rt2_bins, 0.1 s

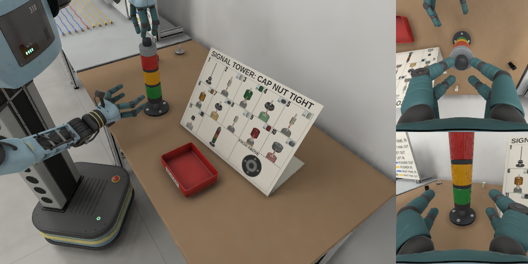R 384 12 125, 47 88 0, 88 -47 0, 90, tips 19 -53 131, 19 53 131, -19 53 131, -19 -53 131. L 437 111 322, 0 0 -100, -64 77 0, 23, tips 19 20 131, 19 -19 131, -19 -19 131, -19 19 131. Base. Camera 724 -711 691, -10 71 -70, 99 14 0

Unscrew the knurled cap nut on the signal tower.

0 128 128 128 128 128 128 49 128 128 128 128 128 128 128 128 128 128 128 128 128 127 123 128 128 128 202 128 127 128 128 128 128 128 128 128 128 128 128 128 128 128
